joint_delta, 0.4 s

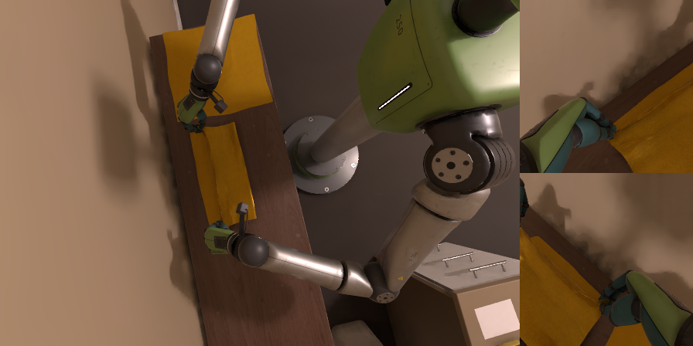R joints 77 33 -98 93 53 -43 59, 590 -41 91, -7 19 -98, 94 34 0, 0, tips 16 44 123, 24 55 125, 6 54 124, -10 43 56, -22 41 51. L joints 27 49 -30 100 48 -61 27, 572 292 91, 0 -17 -99, -100 8 -1, 0, tips 15 -44 125, 26 -50 126, 8 -52 128, -10 -43 56, -22 -41 51. Camera 427 224 885, -1 -10 -100, -99 17 -1

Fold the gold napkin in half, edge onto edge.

R469443488364568549416500t501510496i498492497m500494497r500500500l500500500 L544434465364505519435501t502478492i495511496m497513493r500500500l501501501
